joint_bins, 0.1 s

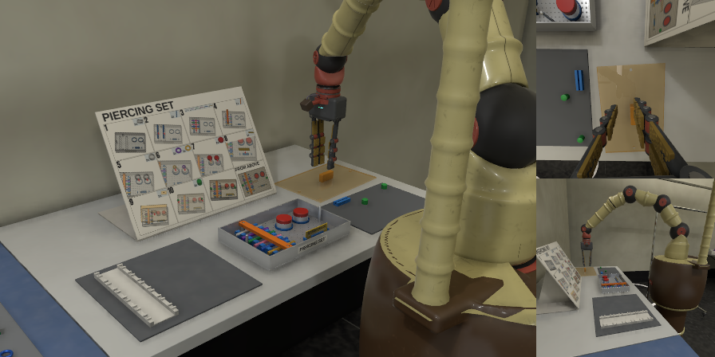R joints 19 38 27 67 0 48 60, 692 -224 74, -1 1 -100, 98 19 0, 32. Torso joints 294. Base. Camera -428 726 605, 77 -52 -37, -56 -83 2

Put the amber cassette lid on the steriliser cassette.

130 134 126 122 128 131 126 62 128 128 128 128
